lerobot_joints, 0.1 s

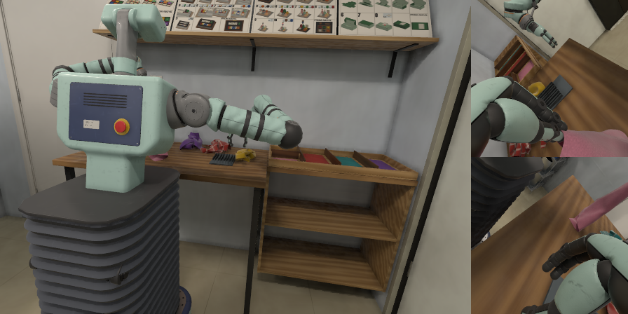R joints 11 77 13 117 149 -106 -25, 363 -338 933, 0 -1 -100, 0 100 -1, 44, tips 13 11 105, 18 67 105, 3 68 105. L joints 97 71 -55 106 151 -88 -3, 446 121 1099, -1 0 -100, 0 100 0, 0, tips 12 -37 105, 19 -39 105, 4 -40 105. Torso joints 190. Base. Camera -650 -471 1158, 95 13 -27, 15 -99 6
{"right_j1.pos": 10.6, "right_j2.pos": 77.1, "right_j3.pos": 12.6, "right_j4.pos": 116.6, "right_j5.pos": 148.7, "right_j6.pos": -106.3, "right_j7.pos": -25.1, "right_grip.pos": 55, "right_thumb_x.pos": 12.7, "right_thumb_y.pos": 10.9, "right_thumb_z.pos": 104.6, "right_index_x.pos": 17.9, "right_index_y.pos": 67.2, "right_index_z.pos": 105.5, "right_middle_x.pos": 3.4, "right_middle_y.pos": 68.1, "right_middle_z.pos": 105.4, "left_j1.pos": 97.2, "left_j2.pos": 71.5, "left_j3.pos": -55.1, "left_j4.pos": 106.1, "left_j5.pos": 151.4, "left_j6.pos": -88.5, "left_j7.pos": -3.1, "left_grip.pos": 0, "left_thumb_x.pos": 11.7, "left_thumb_y.pos": -36.6, "left_thumb_z.pos": 105.3, "left_index_x.pos": 18.8, "left_index_y.pos": -39.3, "left_index_z.pos": 104.6, "left_middle_x.pos": 4.3, "left_middle_y.pos": -39.7, "left_middle_z.pos": 105.1, "t1.pos": 190.1, "forward.pos": 0.0, "left.pos": 0.0, "turn_left.pos": 0.0}

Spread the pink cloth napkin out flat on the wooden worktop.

{"right_j1.pos": 10.5, "right_j2.pos": 77.1, "right_j3.pos": 12.7, "right_j4.pos": 116.6, "right_j5.pos": 148.7, "right_j6.pos": -106.3, "right_j7.pos": -25.2, "right_grip.pos": 54, "right_thumb_x.pos": 12.8, "right_thumb_y.pos": 10.9, "right_thumb_z.pos": 103.8, "right_index_x.pos": 17.9, "right_index_y.pos": 66.8, "right_index_z.pos": 105.5, "right_middle_x.pos": 3.3, "right_middle_y.pos": 67.9, "right_middle_z.pos": 105.4, "left_j1.pos": 103.5, "left_j2.pos": 67.9, "left_j3.pos": -55.6, "left_j4.pos": 100.7, "left_j5.pos": 154.7, "left_j6.pos": -92.8, "left_j7.pos": 0.9, "left_grip.pos": 0, "left_thumb_x.pos": 14.9, "left_thumb_y.pos": -57.1, "left_thumb_z.pos": 97.2, "left_index_x.pos": 16.0, "left_index_y.pos": -26.9, "left_index_z.pos": 98.4, "left_middle_x.pos": 4.4, "left_middle_y.pos": -34.1, "left_middle_z.pos": 102.4, "t1.pos": 190.1, "forward.pos": 0.1, "left.pos": 0.0, "turn_left.pos": 0.0}
